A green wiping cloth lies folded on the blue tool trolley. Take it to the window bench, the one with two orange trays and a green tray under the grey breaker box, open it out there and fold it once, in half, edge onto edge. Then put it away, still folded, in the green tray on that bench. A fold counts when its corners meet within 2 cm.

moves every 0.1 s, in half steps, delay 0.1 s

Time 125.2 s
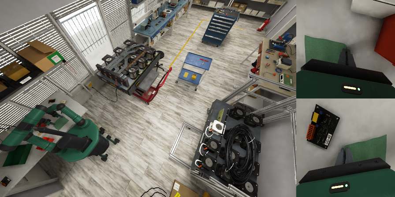C561 R140894381500600500584500445006e212796383 L120894351500600500416500555005e157793290

R509506495 L509506493
R509506495 L507506493
hold
hold
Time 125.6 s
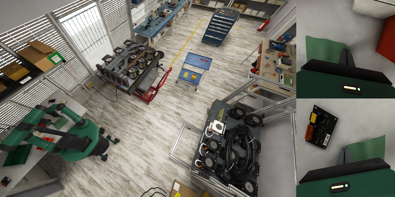C561 R141894380500600500584500445003e213795382 L121894350500600500416500555003e158792290

hold
R504488499 L503490496
R505472497 L505472495
R505458497 L505458495
R509452495 L509452495
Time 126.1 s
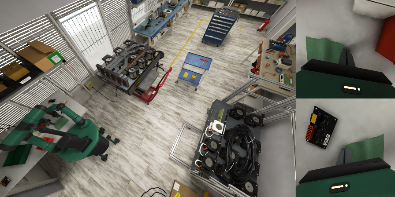C561 R142892380500600500584500445003e214794382 L121892350500600500416500555003e159791289

R516454491 L514454492
R521458485 L520458487
R532470479 L530470479
R539482474 L539482472500500500500
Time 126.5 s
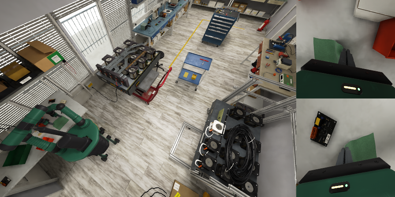C561 R144883379500600500584500445003e219789379 L124883348500600500416500555003e163787286

R544494471 L544494471
R541504473 L541504473
R537514476500502500500 L537514476
R532520479 L532520479
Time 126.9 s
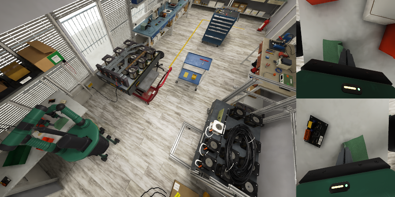C561 R152882373500600500584500445003e225783376 L132882343499600500416499555003e170781282

R530522481 L527522482500502500500
R525520484 L525520484
R516512491 L516512489
hold
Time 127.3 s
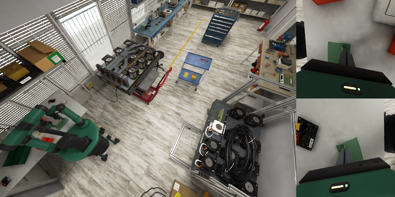C561 R158887369500600500583500444003e227781374 L138887339500600500417500556003e172779280

hold
hold
hold
R507506495500496500500 L511506494500494500500
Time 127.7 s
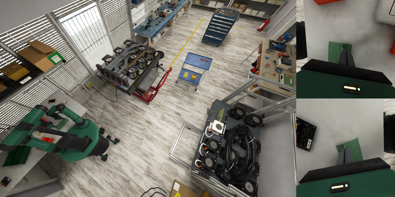C561 R159887369500600500583500444003e228781374 L138887339500600500417500556003e173779280

R511514494500490500500 L520516489500490500500
R513520494500488500500 L525520486500490500500
R513518494500490500510 L524516488500490500510
R514510492500494500507 L520508489500494500507
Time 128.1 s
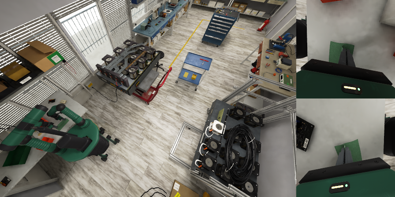C561 R161891368500600500586500450003e227782374 L142891337500600500414500550004e174778280

R514502492500498500512e508500503 L516502491500498500509
R515498493 L516498491
R515496493500500500520 L515496493500500500519
R514496492 L515496493
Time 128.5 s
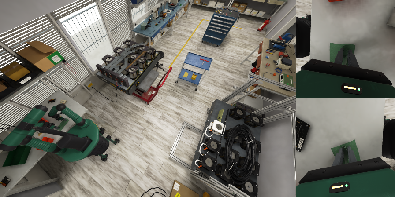C561 R163892367500600500587500451026e229781374 L145892335500600500413500549026e177778279

R516496491500500500514 L516496491500500500514
R520488487 L518488489
R525476486500500500510 L523476486500500500510
R520458487 L522458488
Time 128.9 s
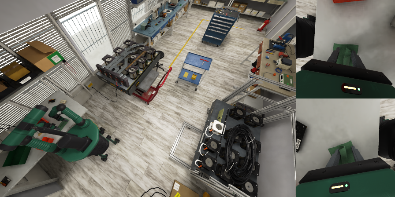C561 R167891365500600500587500451051e233778371 L149891333500600500413500549052e181775277

R512444492500500500505 L514446492500500500504
R480440511 L480442509
R453444528 L451444526
R446458531 L444458531
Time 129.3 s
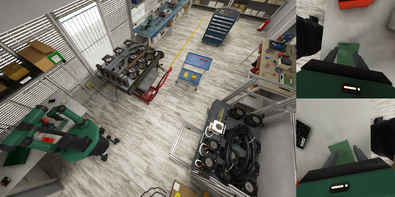C561 R167881364499600500587501451059e236776368 L149881333499600500413499549058e185774275

R457472525 L457472525
R480484511 L480484511
hold
R502496498 L502496498
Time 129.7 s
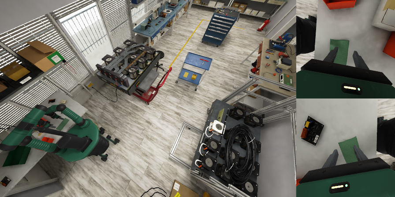C561 R158875370500600500587500451059e232779372 L140875338500600500413500549058e180776277

hold
hold
hold
R498516500500496500500 L503516496500496500500
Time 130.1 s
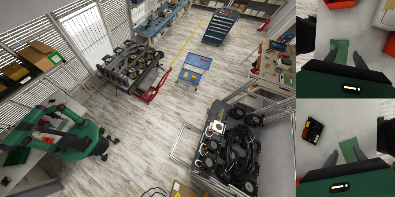C561 R158875370500600500587500451059e232779372 L140875338500600500413500549058e180776277

R494538501500492498500 L503538492500492498500
R492554501498488498500 L503554492500488498500
R489560502498488498500 L503560492498486498500e468514509
R492556501500490500500 L505556493498490498500
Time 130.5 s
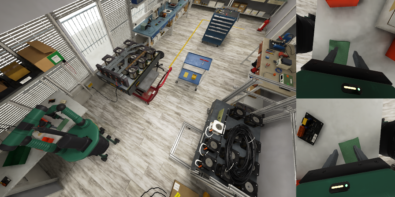C561 R157884370501600499590498457059e226783376 L141884337501600500410501543058e175778279

R496548501500492500500 L503548494500494500500
R500538500 L503538496
R502528498500498502494 L502526498502498500494
R505514497 L505512497
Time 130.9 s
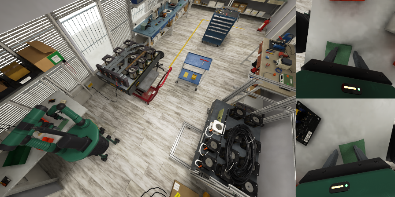C561 R156894370502600499592498461059e222787379 L141894336502600499408502539056e171780281

R507504497502500500488 L507504495500500500492
R509504497 L509506495
R507504497500500502490 L509506497500500502490
R509504495500500502490 L511506496500500500490
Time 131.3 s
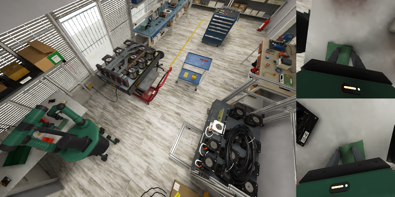C561 R157894370502600499592498461045e222786379 L142894335502600499408502539045e171780280

R509506497500502502494 L509506495500500500494
R511506498 L509506495500500500500
R509506497500500500492 L509506495500500500490
R511506496 L511506494500500500500
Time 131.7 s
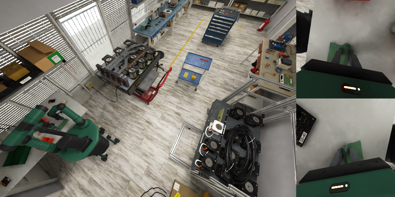C561 R159894369502600499592498461022e224785378 L144894335502600499408502539023e173779280

R511506498502500500493 L509506493500500500494
R513506498 L511506494500500500500
R511506498500502500494 L509506493500500500494
R513506498 L512506492
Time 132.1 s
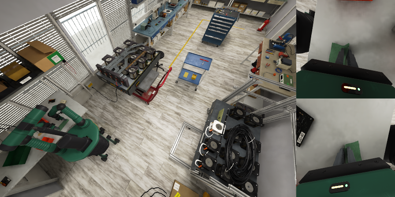C561 R160894368501600499592498461009e225784377 L146894334502600499408502539008e174778280

R513506498 L509506493
R513506498 L510506491500500500495
R513506498 L512506492
hold
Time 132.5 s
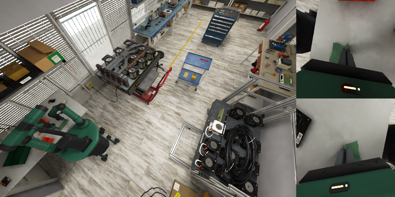C561 R161894367501600499592499461008e226783377 L147894334501600500408501539004e175778279

R508506501
hold
hold
R502486502 L498486498
R497466504502500500500e513494498 L494466499
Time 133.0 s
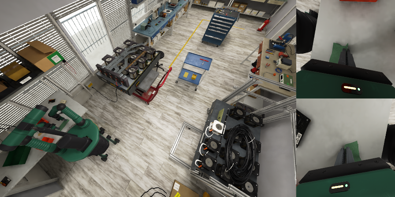C561 R162894367501600499592499461008e226783376 L148894333501600500408501539004e176778279

R493446507 L489446502500500502500
R490436509 L489438504
R481432515 L480432511500500502500
R470430523502500502500 L468432519
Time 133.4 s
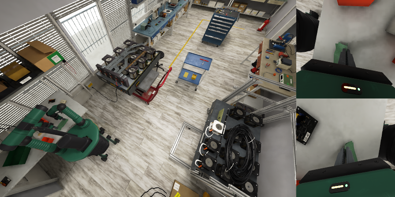C561 R160885368501600499592499461008e230781375 L146885334501600500408500539004e180776277

R455434539 L452436534
R443438551502502500500 L439440546500502500500
R435444558 L432444555
R433446562 L429446559
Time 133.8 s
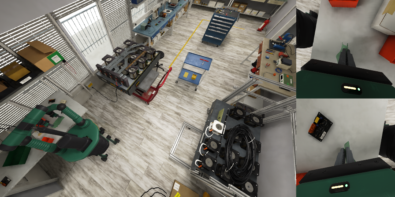C561 R151872375499600500592500461008e227783377 L137872341501600500408500539004e176778279

R435448560500502500500 L431450557500502502500
R440450555 L436452552
R454460543502502500500 L451462540
R469470529 L465474526
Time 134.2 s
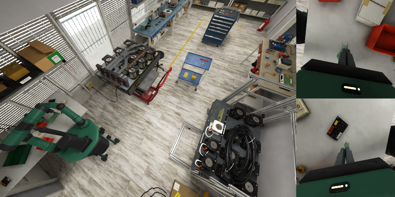C561 R137861387500600499592500460008e216792380 L122861353501600500409501540004e165786288

R485482516 L484486511
L496492501
hold
hold
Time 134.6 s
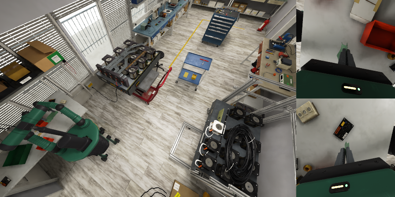C561 R133858391500600500592500460008e210796380 L118858357500600500409500541004e162790292

hold
hold
hold
hold
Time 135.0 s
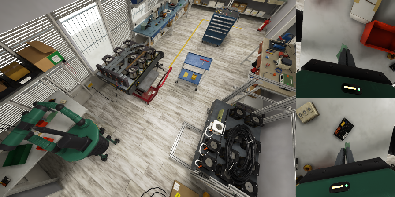C561 R133858391500600500592500460008e210796380 L118858357500600500409500541004e162790292

hold
R504486501 L501488496
R504476501 L501476496
R504472501 L500472498
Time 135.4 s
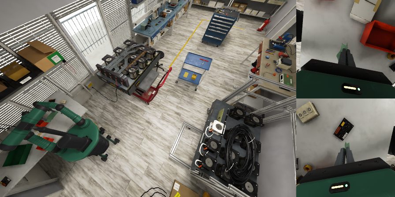C561 R133857391500600500592500460008e210796380 L118857357500600500409500541004e162790292

R504476501 L501476496
R502484500 L501486496
hold
hold
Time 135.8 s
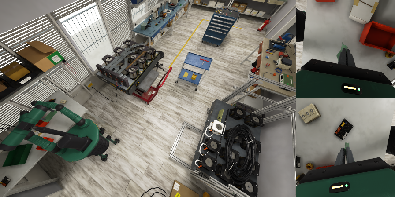C561 R133853391500600500592500460008e210796379 L118853357500600500409500540004e163790292

hold
B501502502
R504498499 B503509510
L499498496 B506520520
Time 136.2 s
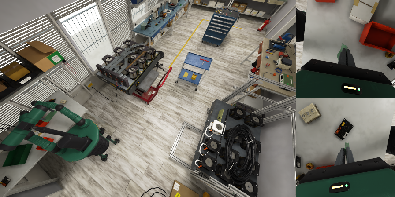C561 R132853390500600500592500460008e209796379 L117853356500600500408500540004e162790292

B510532531
B513542541
B515550550
B516556556
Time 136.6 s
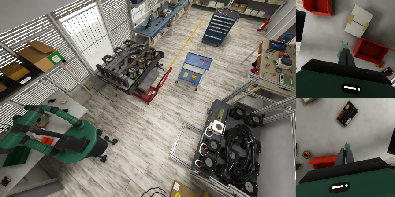C561 R111853367500600499595500470008e184796359 L099853332500600500405500530004e149790267

B517559560
B517561563
R506496503 B517561562
B516558559
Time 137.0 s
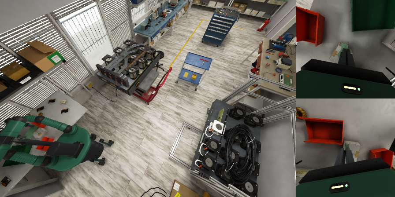C561 R083853327500600500599500486008e161796336 L078853290500600500401500514004e139790240

B515553555
B514547548
B512539539
B508529529
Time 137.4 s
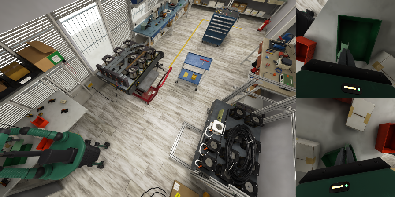C561 R061853277500600500600500504008e134796299 L063853240500600501400500496004e132790201

B505517518
B502506508
hold
hold
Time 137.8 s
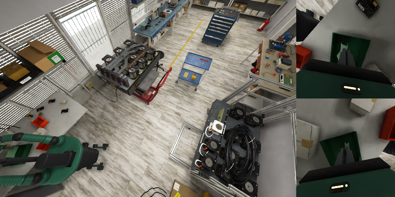C561 R058853264500600501600500509008e131796293 L061853227500600501400500491004e131790195

hold
hold
hold
hold
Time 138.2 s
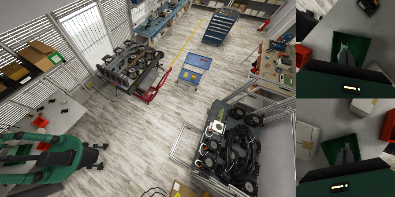C561 R058853266500600500600500509008e131796293 L061853229500600500400500491004e131790194

hold
hold
R502498500
hold
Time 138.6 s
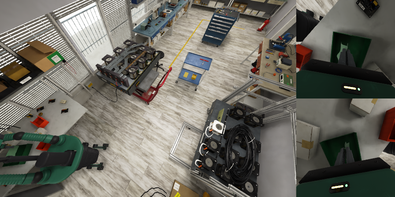C561 R058853266500600500600500509008e131796293 L061853229500600500400500491004e131790194

R504502501500500498500 L504502499500500498500
R508516501502498490500 L510516500502498490500
R512532500503498482500 L514532498501498482500
R515550496503498472500 L519550495503496472500
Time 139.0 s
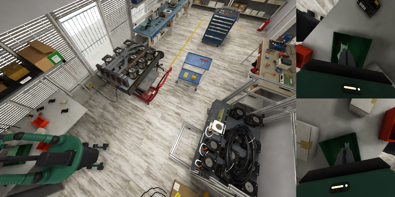C561 R059855266504600500599496509008e128800291 L062855229504600501401504491004e129793195

R517556497503496468500 L523556496503496468500
R517550497503496472500 L523550496503496472500
R516542499504498478500 L521540497502498478500
R518538501503498480500 L521534497501498480500
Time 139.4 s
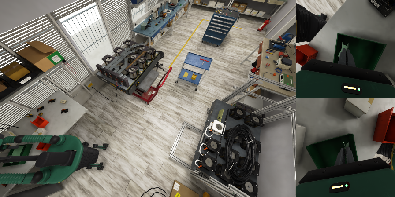C561 R061866265525597502596475511008e119814284 L066866228524597503404525489004e121802195

R514542500503498484500 L513542496501498484500
R504554499502498490500 L505554497502498488500
R494554499502498498500e493530483 L492554497500498498500
R484548499501500508500e502494500 L482548497498500510500
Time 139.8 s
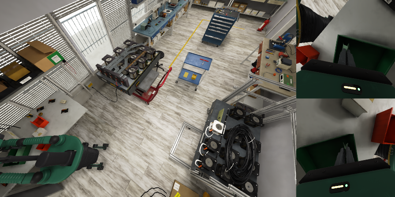C561 R062877265534594504593466512008e115825278 L067877228534594505407535488004e117809195

R478538498499500516500e507472517 L476540496497500516500
R476536498497500518500e506474521 L472536495499500518500
R474530498497500518500 L472530495499500518500
R474524498497502518500 L474524496499500518500
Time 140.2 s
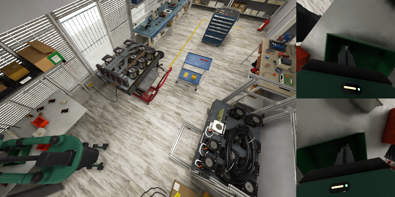C561 R058885264526596504596473513008e116821280 L063885227527596503404527488004e116809195

R480518499497500518500 L480516497497500518500
R486510500497500516500 L484510497497500516500
R488508500497500516500 L488508498497500516500
R488508500498500514500 L486508498499500516500
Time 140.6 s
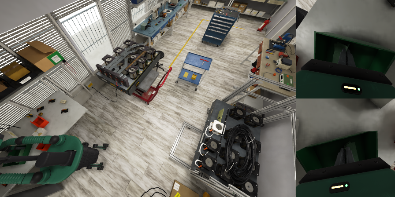C561 R053889263516599502598484513008e118816283 L058889227516599502402516488004e118807194

R488508500500500514500 L486506498500500514500
R488508500500502514500 L486506498498500514500
R488506498498502514500 L486506498498500514500
R490506500498500514500 L488506498498500514500
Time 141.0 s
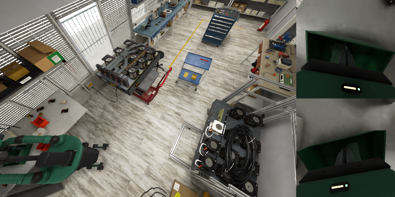C561 R050892263507600501599493513008e120811285 L055892226507600501401507487004e120804193

R494502501 L492502499
hold
R498498500500500502500 L500500500500500502500
hold
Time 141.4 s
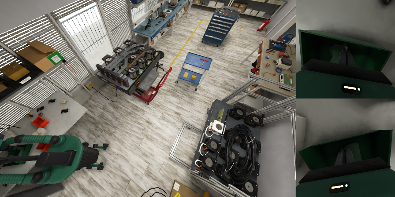C561 R048893263501600500599499513008e121809287 L053893226501600500401501487004e121802194

R502498500
hold
hold
R496498499500500500504 L496498499500500500510
R490500500500500500515 L490498498500500502520
